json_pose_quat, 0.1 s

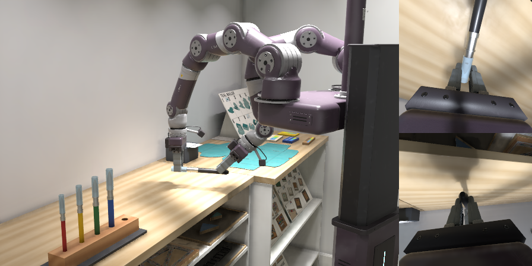R 394 93 943, 54 45 -71, -64 77 0, 16. L 518 196 938, -3 0 -100, -64 77 2, 21. Base. Camera -739 1174 1396, 74 -64 -20, -65 -76 0
{"right": {"position": [0.394, 0.093, 0.943], "rotation": [0.358, -0.316, 0.869, 0.131], "gripper": 0.016}, "left": {"position": [0.518, 0.196, 0.938], "rotation": [0.012, 0.341, -0.940, -0.004], "gripper": 0.021}, "base": [0.000, 0.000, 0.000]}

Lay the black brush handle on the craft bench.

{"right": {"position": [0.394, 0.094, 0.943], "gripper": 0.000}, "left": {"position": [0.522, 0.199, 0.938], "rotation": [0.011, 0.341, -0.940, -0.004], "gripper": 0.017}}
